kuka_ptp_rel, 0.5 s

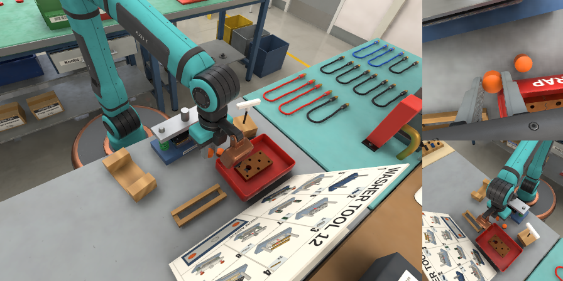R joints -17 -4 110 0 74 9, 579 158 55, 0 0 -100, -15 99 -1, 25. Camera 892 -63 575, -51 37 -77, 52 85 6

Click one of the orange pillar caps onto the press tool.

PTP_REL {A1 0.27, A2 -0.81, A3 -3.58, A4 0.01, A5 4.38, A6 -0.30}
GRIP(0.0)
